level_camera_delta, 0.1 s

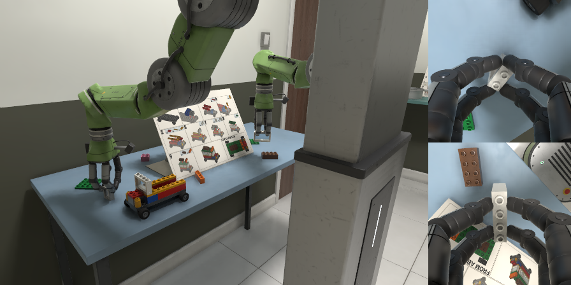R 184 285 1010, 1 100 1, -4 1 -100, 10, tips 19 -12 146, 18 13 146, -18 13 146, -18 -12 146. L -309 372 721, 0 100 0, -11 0 -99, 0, tips 19 11 146, 18 -6 144, -18 -11 146, -18 8 145. Base. Camera 413, 0 31 95, 100 0 0

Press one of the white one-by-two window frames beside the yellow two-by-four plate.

R500500500500500500490t500517492i500477489m500479490r500520490 L500500500500500500502t500502499i500500499m500499499r500501500 B500500500
